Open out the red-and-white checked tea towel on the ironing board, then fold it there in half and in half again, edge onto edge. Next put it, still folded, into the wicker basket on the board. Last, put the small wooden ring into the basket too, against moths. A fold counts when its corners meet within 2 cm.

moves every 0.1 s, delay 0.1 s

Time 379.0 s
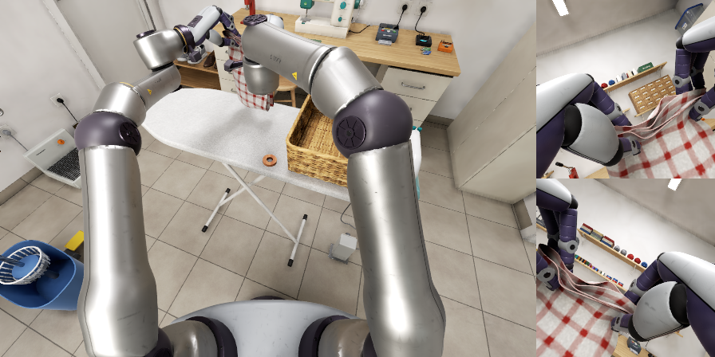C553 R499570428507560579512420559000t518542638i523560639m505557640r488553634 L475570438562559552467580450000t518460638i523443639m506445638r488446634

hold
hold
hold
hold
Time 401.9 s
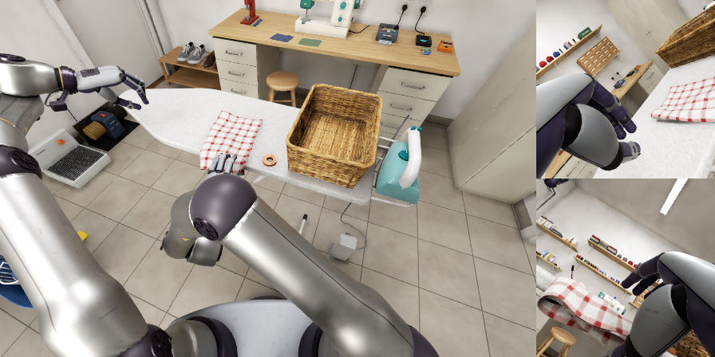C553 R463640362513549586507413549104t517491636i528610638m506613638r483612634 L401600398534589530425545453012t517463637i524434638m505434638r487433634

R492513520502501500500i500504499
R495509521
R498504521
R500502521500500500500
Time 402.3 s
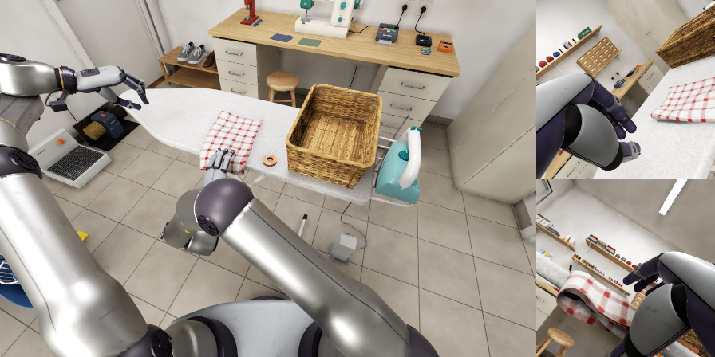C553 R460645371515547587508412547106t516488636i528615637m505616638r482616634 L401600398534589530425545452012t517463637i524434638m506434638r487433634

R501501520
R502501520
R502500519
R501500518
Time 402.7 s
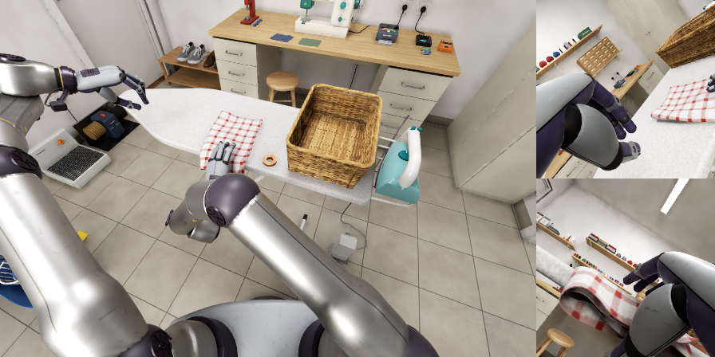C553 R461645380515547587508412547106t516488636i528615637m506616638r482616634 L401600398534589530425545453012t517463637i524434638m505434638r487433634

R500500510
hold
R500500500
hold
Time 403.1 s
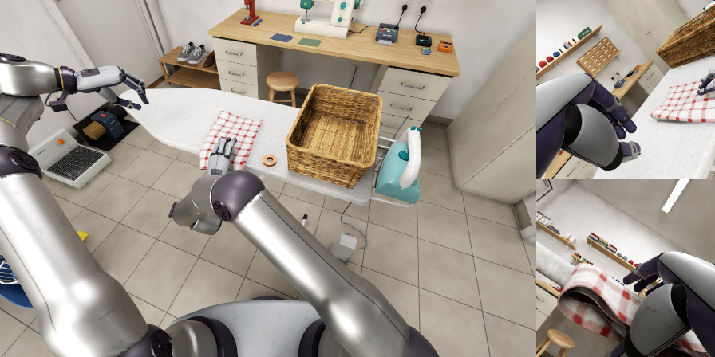C553 R461645383515547587508412547106t516488636i528615637m505616638r482616634 L401600398534589530425545453012t517463637i524434638m506434638r487433634

R500500500t500502501i499494501m500497500r500497500
R500497498t500505501i499492501m500495500r500495500
R499494496i499493501m500495500
R498491494t500505501i499495500m500495500r500495500
R499490492i500495500m500495500r500495500
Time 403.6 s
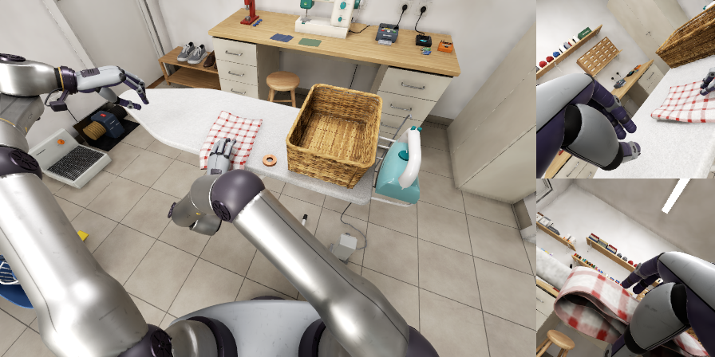C553 R461643382515547587507412547099t517492637i528606638m505610638r483610634 L401600398534589530425545453012t517463637i524434638m506434638r487433634

R499489491i500496500m500495500r500495500
R498489491i500495500m500495500r500495500
R498489493i500495500m500495500r500495500
R499490494t500498499i500496500m500495500r500495500
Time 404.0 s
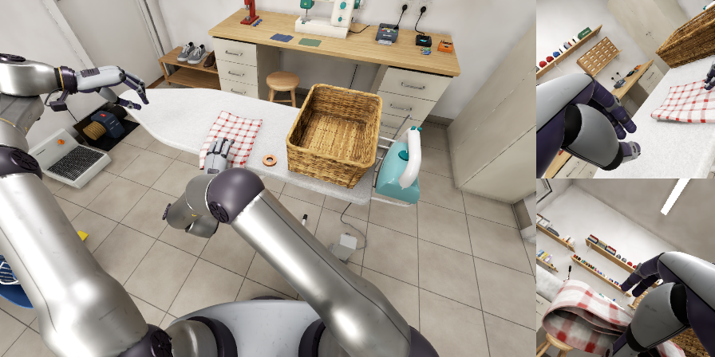C553 R460638378515547587508412547090t517495638i527600638m505603638r483604634 L401600398534589530425545453012t517463637i524434638m505434638r487433634

R499491495t500495499i500496500m500495500r500495500
R499492496t500495499i500495500m500495500r500495500
R499494497m500495500r500495500
R500497497i500495500m500495500r500495500
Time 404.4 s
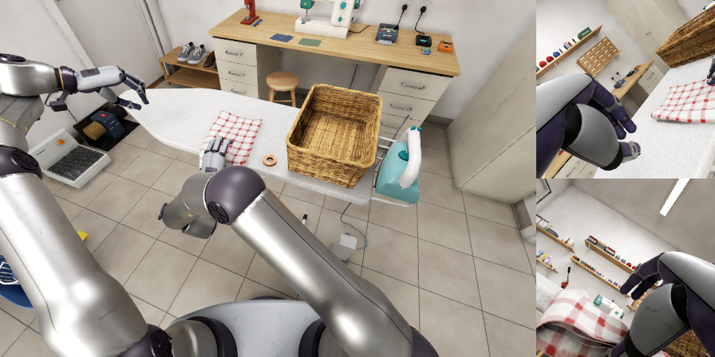C553 R460635376515547587508412547089t516490636i526594638m505597638r484597634 L401600398534589530425545453012t517463637i524434638m505434638r487433634

R500498498i500495500m500495500r500495500
R500498498i500495500m500495500r500495500
Ri500495500m500495500r500495500
R500500499i500495500m500495500r500495500
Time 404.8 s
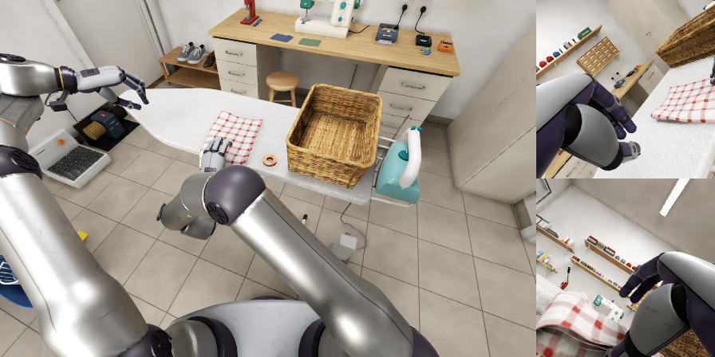C553 R460634376515547587508412547083t517490636i526588638m506591638r485591634 L401600398534589530425545453012t517463637i524434638m505434638r487433634

R499500499i500495500m500495500r500495500
R499500498i500495500m500495500r500495500
Ri499495500m500495500r500495500
R500501499i499495500m500495500r500495500
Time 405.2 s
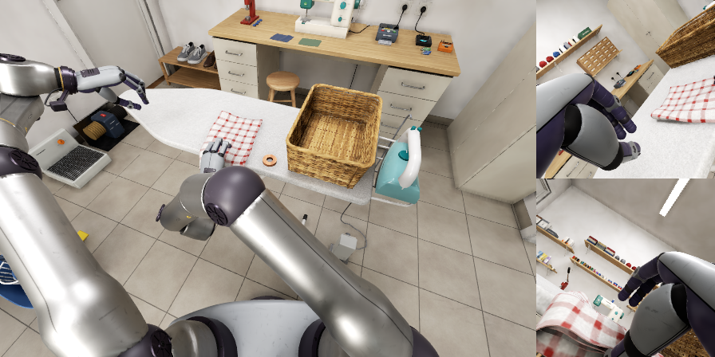C553 R459634375515547587508412547077t517490636i525582638m505584638r485585634 L401600398534589530425545453012t517463637i524434638m505434638r487433634

R500501498i499494500m500495500r500495500
Ri499494500m500495500r500495500
R500500498i499494500m500495500r500495500
Ri499494500m500495500r500495500
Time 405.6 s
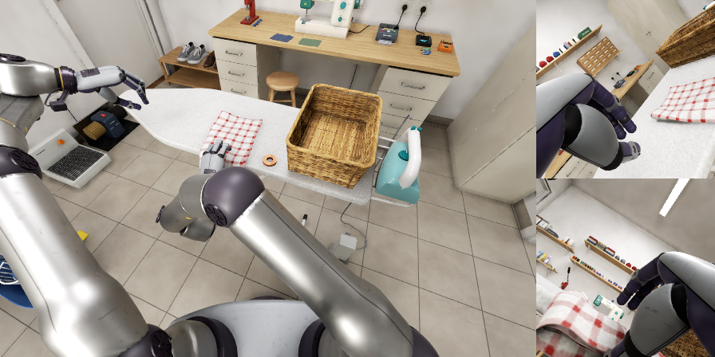C553 R459634374515547587508412547070t517490636i525574638m505578638r486578634 L401600398534589530425545453012t517463637i524434638m506434638r487433634

R499500499i499494500m500495500r500495500
R499501499i499494500m500495500r500495500
R500501498i499494500m500495500r500495500
Ri499494500m500495500r500495500
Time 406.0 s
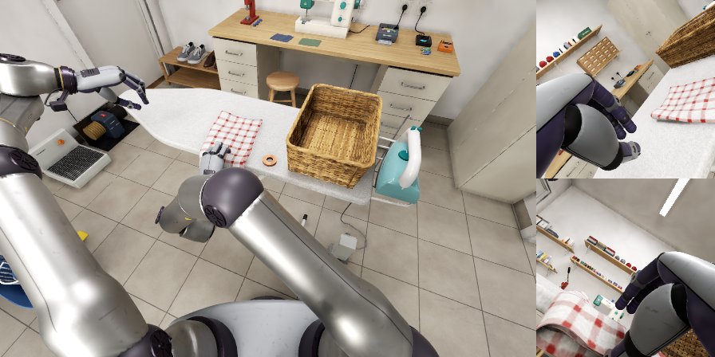C553 R459635374515547587508412547062t517490636i524566638m506571638r486572634 L401600398534589530425545453012t517463637i524434638m505434638r487433634

R500501499i499494500m500495500r500495500
R499501499i499494500m500495500r500495500
R499501499i499494500m500495500r500495500
R500501499i500495500m500495500r500495500
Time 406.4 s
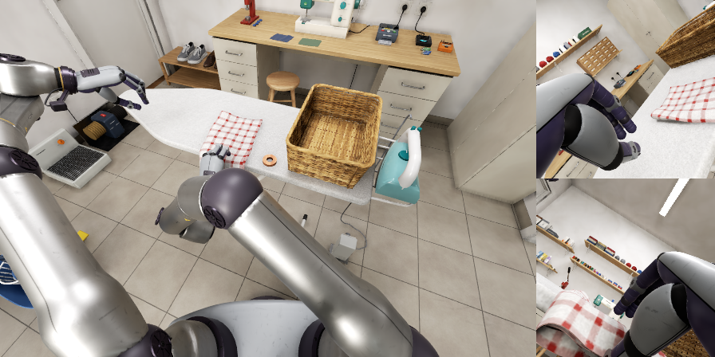C553 R459635373515547587508412547055t517490636i523559638m506565638r487566634 L401600398534589530425545453012t517463637i524434638m505434638r487433634

R500501498m500495500r500495500
Rm500495500r500495500
R500501499m500495500r500495500
R500501499t500506502i500498499m500499500r500496500
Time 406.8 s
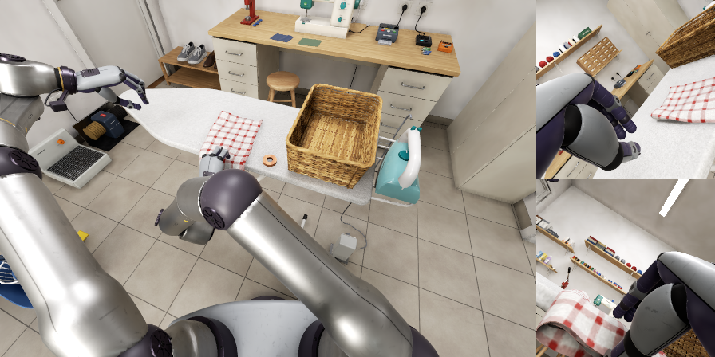C553 R459635373515547587508412547051t517490636i523556638m505558638r488559634 L401600398534589530425545453012t517463637i524434638m506434638r487433634

R500501498t500520503i499491496m500497498
Rt500505500i500501500m500498500
R500501499i500502501m500497501r500498500
R500501499t500495498i500501501m500497501r500496500
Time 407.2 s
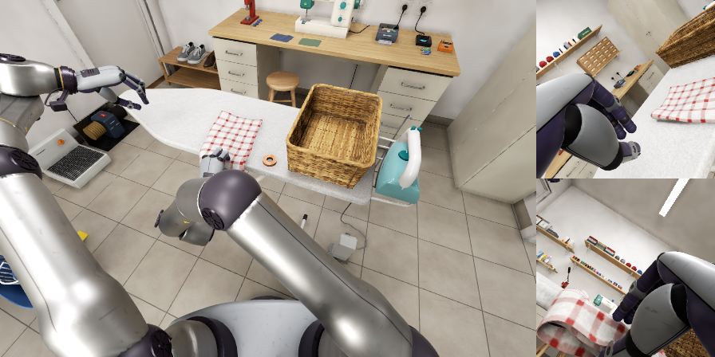C553 R459636372515547587508412547039t517499638i523554638m505556638r488556634 L401600398534589530425545453012t517463637i524434638m505434638r487433634

Rt500501499m500496500
Rt500503500
Rt500505500r500499500
Rt500506500
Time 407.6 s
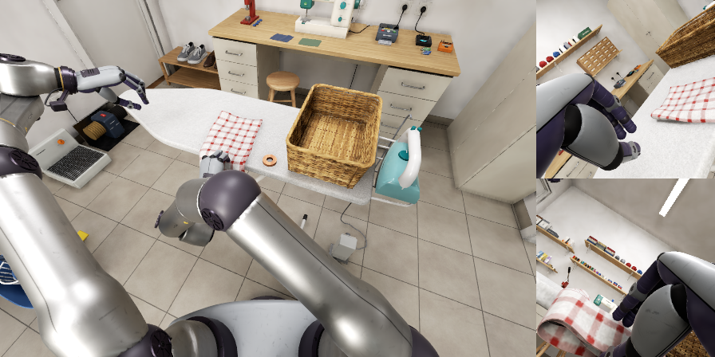C553 R459636372515547587508412547034t517501637i522552637m505552638r488553634 L401600398534589530425545453012t517463637i524434638m506434638r487433634

Rt500507500i500501500
Rt500510500
Rt500513500
Rt500516500
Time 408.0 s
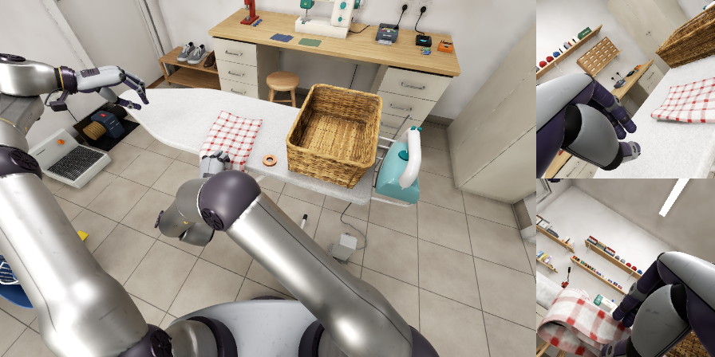C553 R459636372515547587508412547023t517512637i522552637m506552638r488553634 L401600398534589530425545453012t517463637i524434638m506434638r487433634

Rt500516500
Rt500514500
Rt500512500
Rt500510500
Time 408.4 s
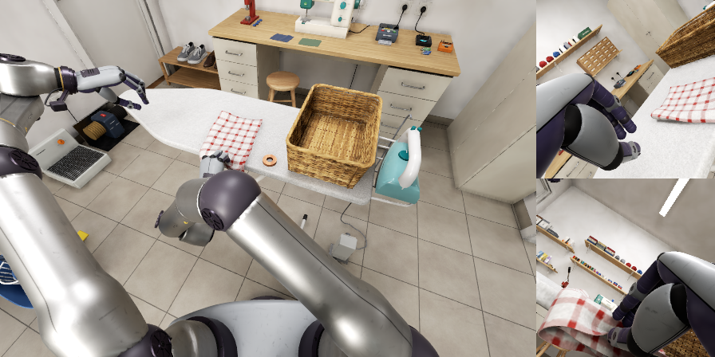C553 R459636372515547587508412547005t517531637i522552637m506552638r488553634 L401600398534589530425545453012t517463637i524434638m505434638r487433634

Rt500509500
Rt500508500
Rt500507500
Rt500507500i500499500
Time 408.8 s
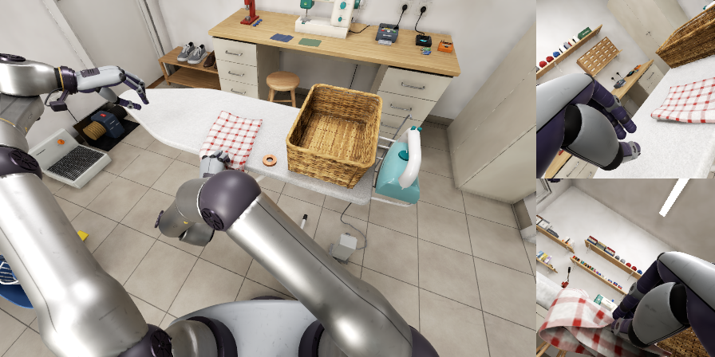C553 R459636372515547587508412547000t517540637i523553638m505552638r488553634 L401600398534589530425545453012t517463637i524434638m505434638r487433634

Rt500507499
Rt500508499
Rt500509499
hold
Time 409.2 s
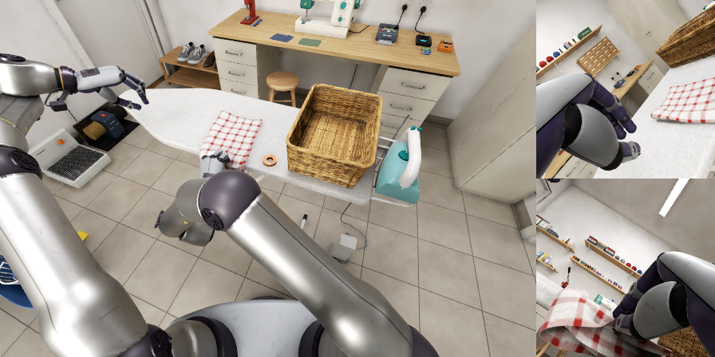C553 R459636372515547587508412547000t516543638i523555638m506553638r488553634 L401600398534589530425545453012t517463637i524434638m506434638r487433634

Rt502518493i499490496m500495497
Rt504533485i498481492m500490495
Rt506543475i498473486m500487492
Rt506541476
hold
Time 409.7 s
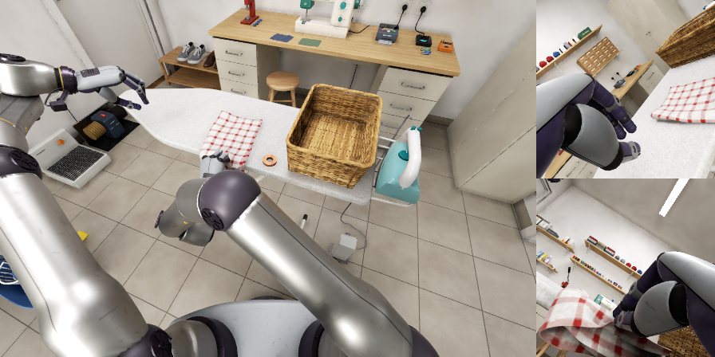C553 R459636372515547587508412547000t516548637i523555638m506552638r488553634 L401600398534589530425545453012t517463637i524434638m506434638r487433634

Rt506539477
hold
R500500499t506539478
R498500492501500500500
R497501485
R496502481501500500500
R496504480502500500500
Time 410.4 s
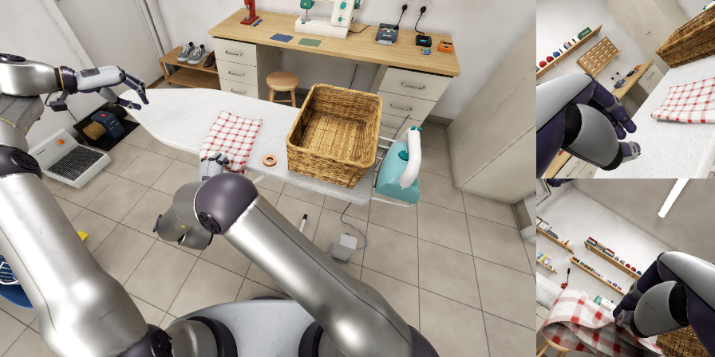C553 R458636368515546587508411546000t516548637i523555638m506552638r488553634 L401600398534589530425545453012t517463637i524434638m506434638r487433634

R497512482502500499500
R497520485503500499500
R497526488504500499500t500498500i500501500m500505500r500504500
R497527489504500499500i500502500
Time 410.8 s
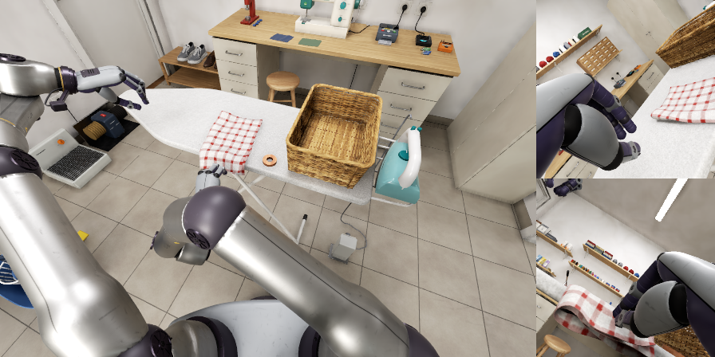C553 R457642360515543589507410542000t516548637i523555638m505552638r488553634 L401600398534589530425545453012t517463637i524434638m506434638r487433634

R498526490504500500500t500498500m500504501
R498522492504500500500t501512495i499493497m500498499
R499514495t501509496i500495498m500498499
Rt500503499i500498500m500499500
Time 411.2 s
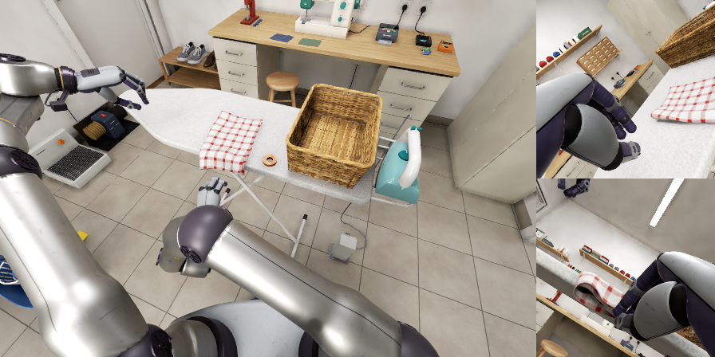C553 R456652356515537592506407537000t516547636i523557638m505556638r488557634 L401600398534589530425545452012t517463637i524434638m506434638r487433634

hold
Ri500498499
Rt500494500i501509502m500509500r499507500
Rt501493500i501509502m500508500
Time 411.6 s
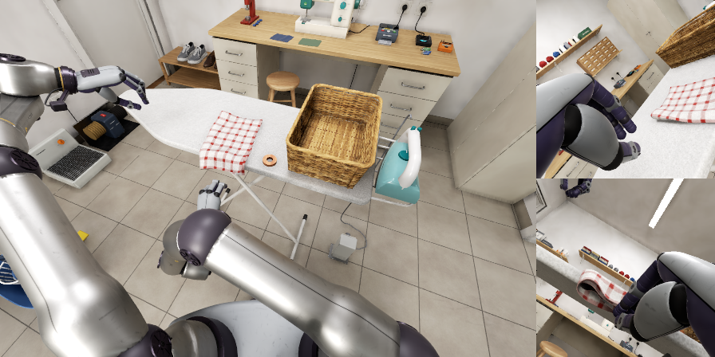C553 R456653356515537591506407537000t515546636i523557639m506556638r488557634 L401600398534589530425545453012t517463637i524434638m506434638r487433634

Rt501494500i501508501m500508499r499508500
Ri502519502m500514503r499517504
Ri502518502m500518505r499517504
Rt500501500i502518501m500518504r499517503
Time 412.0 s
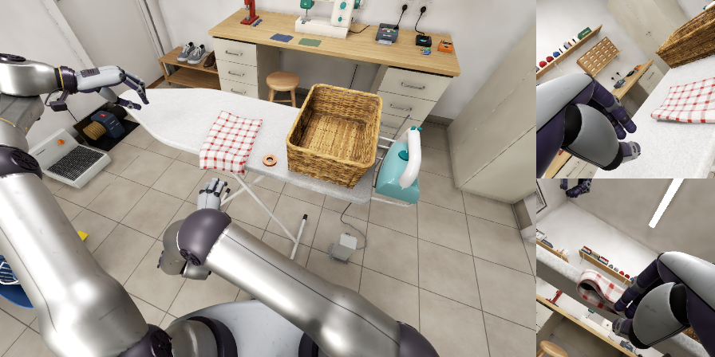C553 R456652356515537591506407537017t516540636i525576642m506572640r486573637 L401600398534589530425545453012t517463637i524434638m506434638r487433634

Rt500501501i501515500m500518503r498518501
Ri501514499m500518502r498518500
Ri501513498m500519500r498518499
Ri501509498m500519499r498518498
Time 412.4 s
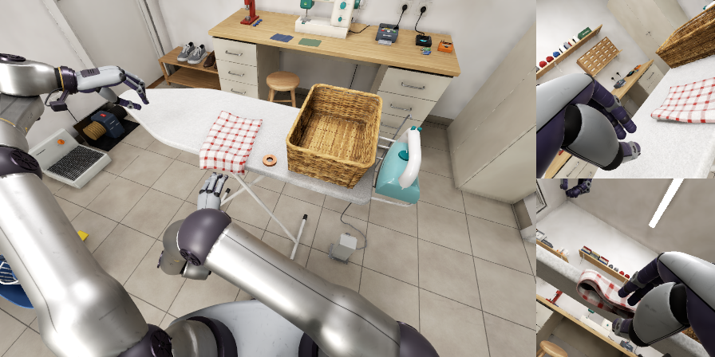C553 R456652356515537591506407537039t516540637i526596642m505596644r484596638 L401600398534589530425545453012t517463637i524434638m505434638r487433634

Ri501508499m500519498r498518497
Ri501510498m500519497r498518496
Ri501512496m500518495r498517494
Rm500507496r499508496
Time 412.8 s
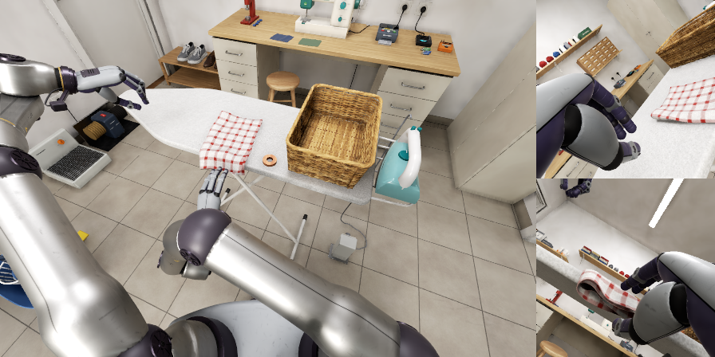C553 R456652356515537591506407537057t516541637i528608639m505621641r482619634 L401600398534589530425545453012t517463637i524434638m506434638r487433634

Ri501510497m500518493r498516492
Ri501507497m500518492r498516491
Ri501507497m500517492r498516491
Ri501507497m500516490r498515489
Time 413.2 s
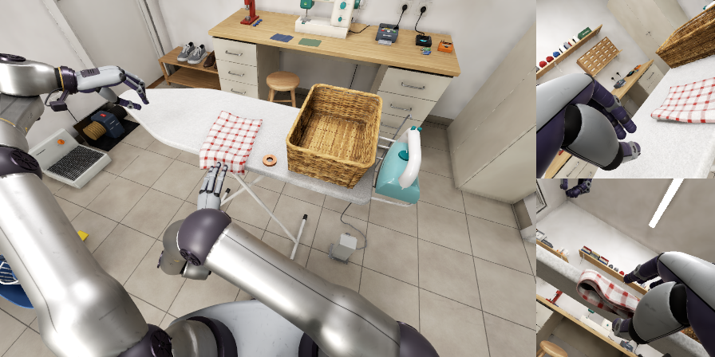C553 R456652356515537591506407537074t516541637i529620635m505642633r480639625 L401600398534589530425545453012t517463637i524434638m505434638r487433634

Ri501507496m500514490r499512491
Ri501507497m500511492r499509492
Ri501507497m500507495
Ri501506496m500505497
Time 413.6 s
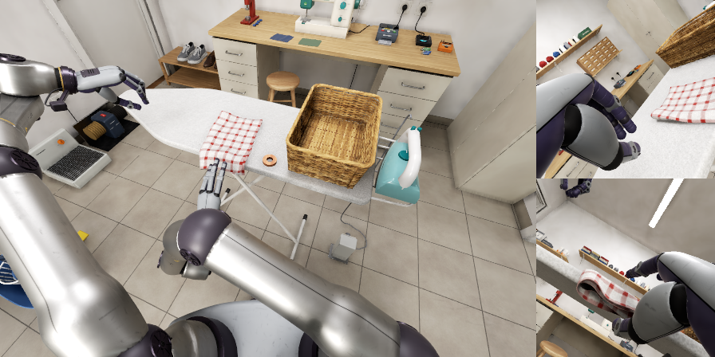C553 R456652356515537591506407537086t516540637i530629631m506658622r479653613 L401600398534589530425545453012t517463637i524434638m506434638r487433634

Rt500501499i501506496m500504497
Rt500498500i501506496
Rt499496501i501506496m500501499
Rt499495501i501506495
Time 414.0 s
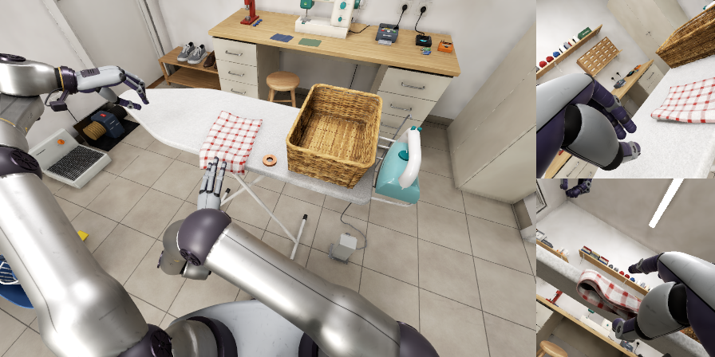C553 R456652356515537591506407537094t516539637i531637626m505663618r478654612 L401600398534589530425545453012t517463637i524434638m505434638r487433634

R500500501t499493501i501506495
R501500508t499491502i501508493
R503500516t499491502i501511490
R504500521499500500500t500491502i501509492
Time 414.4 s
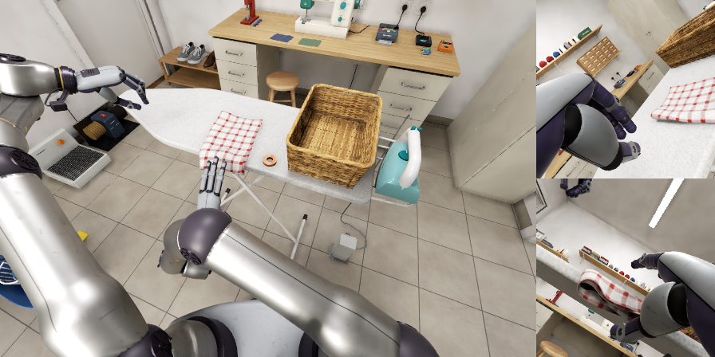C553 R456653359515537591506407537106t515530639i532646619m505663618r478654612 L401600398534589530425545453012t517463637i524434638m505434638r487433634

R504500522t499495501
R505500522t499498500
R505501522t499502499
R504500522t500504499
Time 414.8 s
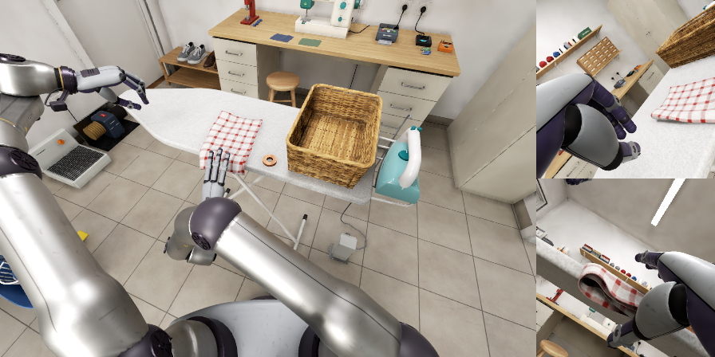C553 R458653368515538591506408538106t514523640i533653612m505663618r478654612 L401600398534589530425545453012t517463637i524434638m505434638r487433634

R504500522t500503500
R505501521501500500500
R504500519
R502496511t501501500
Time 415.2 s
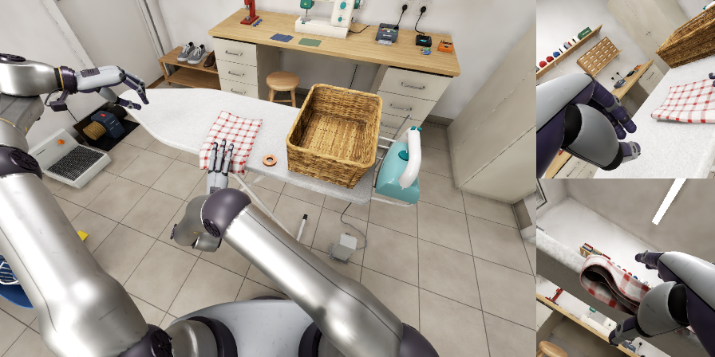C553 R460653377516538591506407537106t514527640i533653612m505663618r478654612 L401600398534589530425545453012t517463637i524434638m505434638r487433634

R500491503t501502500
R499490495
R499490491
R498489489
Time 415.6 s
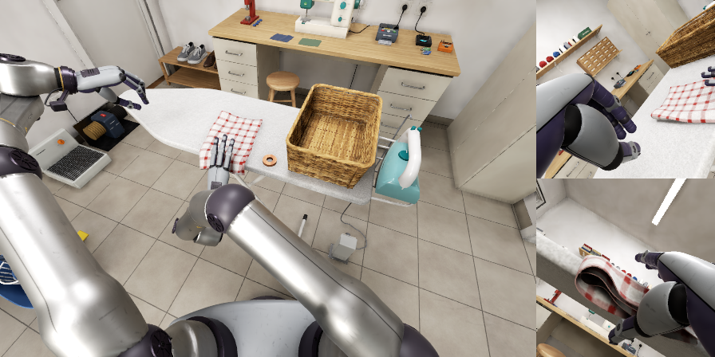C553 R460649378515538591506407537106t514528640i533653612m505663618r478654612 L401600398534589530425545453012t517463637i524434638m506434638r487433634

R498488489
R498486491
R499485494
R499485496499500500500
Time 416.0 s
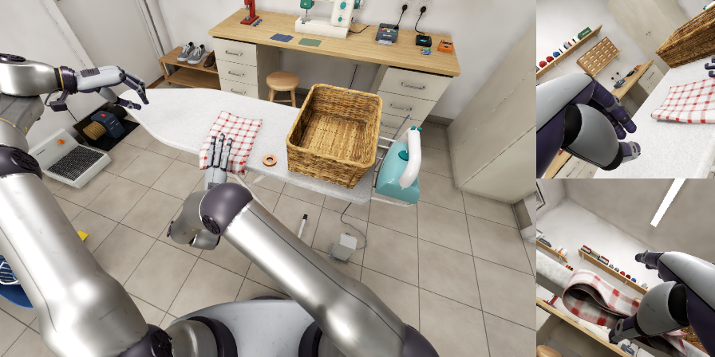C553 R459644374515537591506407537106t514529640i533653612m505663618r478654612 L401600398534589530425545453012t517463637i524434638m505434638r487433634

R499484497498500501500
R500485498498501501500
R500487500498500500500
R500491500498500500500
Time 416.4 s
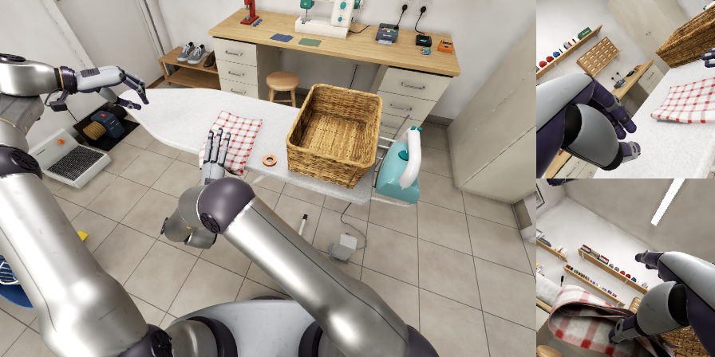C553 R459638373515540590507408539106t515529640i533653612m505663618r478654612 L401600398534589530425545453012t517463637i524434638m506434638r487433634

R500495500498500500500
R500498500
hold
hold
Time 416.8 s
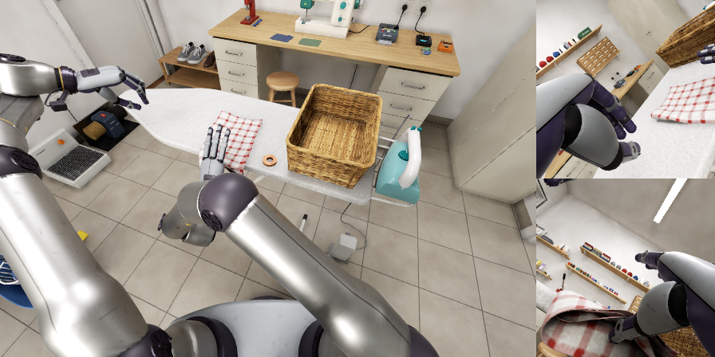C553 R459636373515542590507409541106t515529640i533653612m505663618r478654612 L401600398534589530425545453012t517463637i524434638m505434638r487433634

hold
R499503499
R498507497501500500500
R498512494502500500500
R497515491503500500500
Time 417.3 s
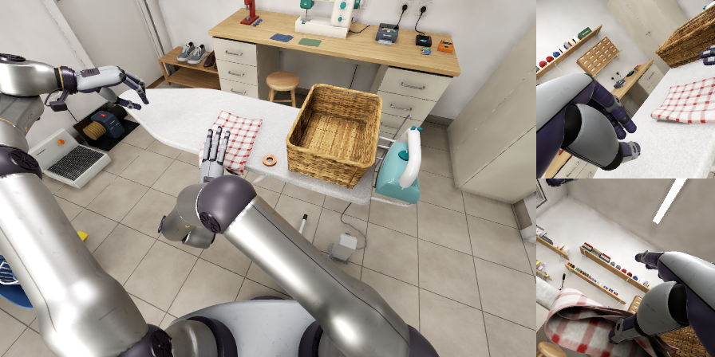C553 R459638371515541590507409540106t515529640i533653612m506663618r478654612 L401600398534589530425545453012t517463637i524434638m506434638r487433634

R496518487503500500500
R494519484502500499500
R490520483
R487521484
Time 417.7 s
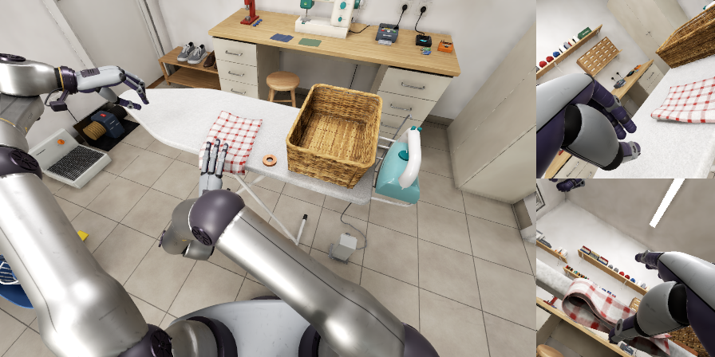C553 R456646365515538591506407537106t515529640i533653612m505663618r478654612 L401600398534589530425545453012t517463637i524434638m505434638r487433634

R487520488
R487519491
R490514495
R494509498
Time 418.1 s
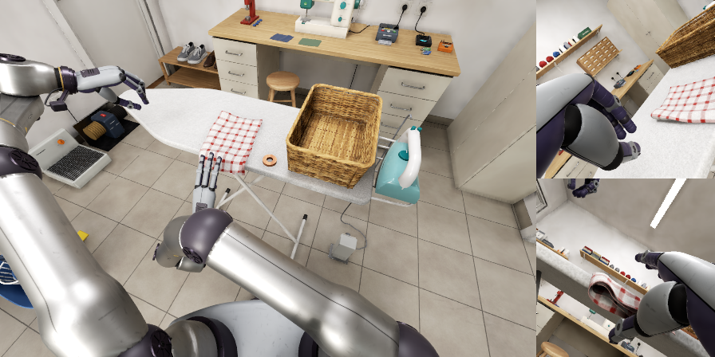C553 R451654361516537591506407537106t515529640i533653612m505663618r478654612 L401600398534589530425545453012t517463637i524434638m506434638r487433634

R497504500
hold
hold
Rt505488500
Rt504494500
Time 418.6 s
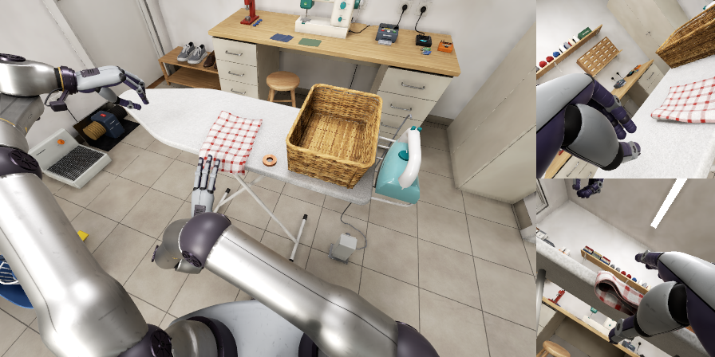C553 R450655361516538591506407537106t515528640i533653612m505663618r478654612 L401600398534589530425545453012t517463637i524434638m505434638r487433634

Rt499495500
Rt496510499
hold
Rt499509499
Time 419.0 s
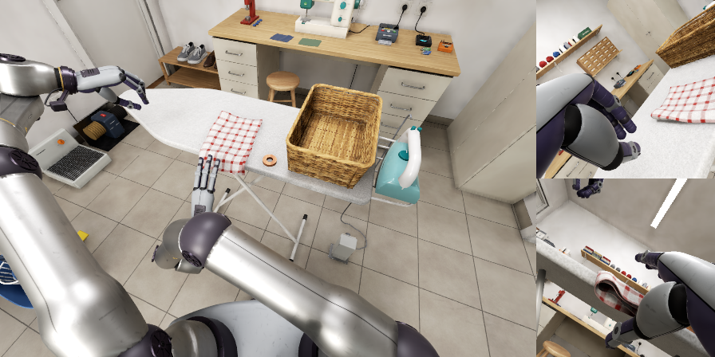C553 R450655361516538591506407537106t515526640i533653612m505663618r478654612 L401600398534589530425545453012t517463637i524434638m505434638r487433634

Rt500504500
hold
hold
Rt501480501
Rt502480501
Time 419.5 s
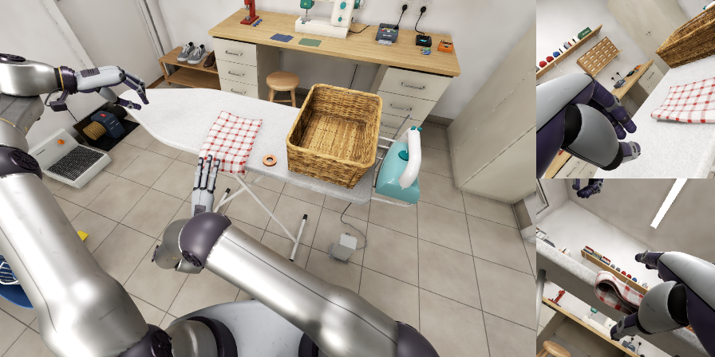C553 R450655361516538591506407537106t514532640i533653612m506663618r478654612 L401600398534589530425545453012t517463637i524434638m505434638r487433634

Rt505478500
Rt502476497
Rt500476495
Rt498482496
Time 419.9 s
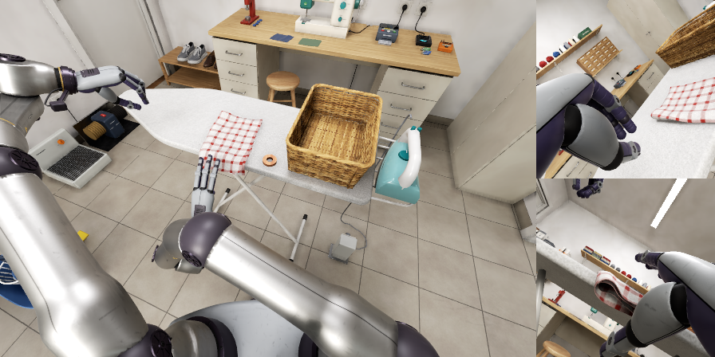C553 R450655361516538591506407537106t518501639i533653612m506663618r478654612 L401600398534589530425545453012t517463637i524434638m506434638r487433634

Rt499490497
hold
hold
Rt500507501
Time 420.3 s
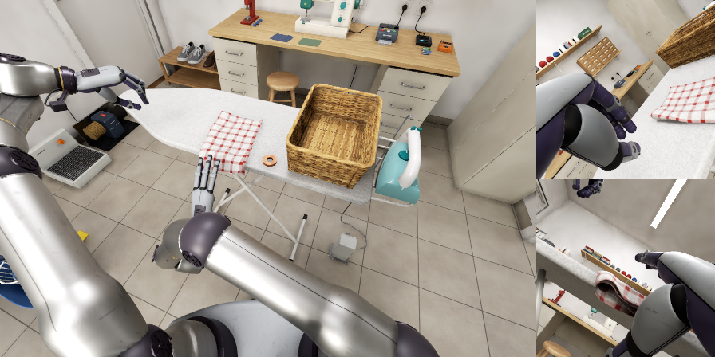C553 R450655361516538591506407537106t517488635i533653612m505663618r478654612 L401600398534589530425545453012t517463637i524434638m506434638r487433634

Rt498513502
Rt497527504
Rt498539503
Rt500531502
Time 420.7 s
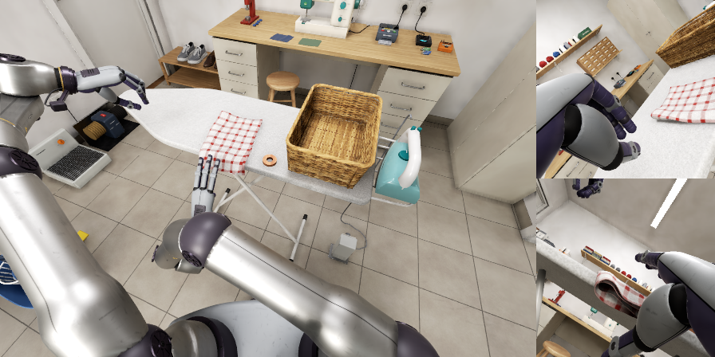C553 R450655361516538591506407537106t514515640i533653612m505663618r478654612 L401600398534589530425545453012t517463637i524434638m505434638r487433634

Rt501520500
Rt501509499
hold
Rt500501500
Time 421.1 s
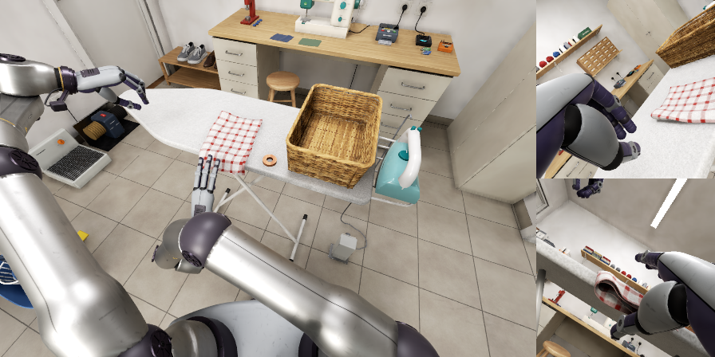C553 R450655361516538591506407537106t515535639i533653612m506663618r478654612 L401600398534589530425545453012t517463637i524434638m506434638r487433634

Rt500498500
hold
Rt500497501
R499500499t500496501
R496498495t499497500
R492496491t499500500
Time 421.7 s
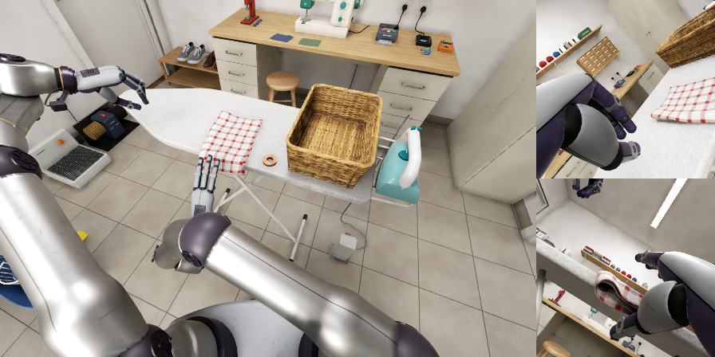C553 R450655360516538591506407537106t515531640i533653612m505663618r478654612 L401600398534589530425545453012t517463637i524434638m505434638r487433634

R492495490t500501500
R494496491
R496498494t500501500
R499499498
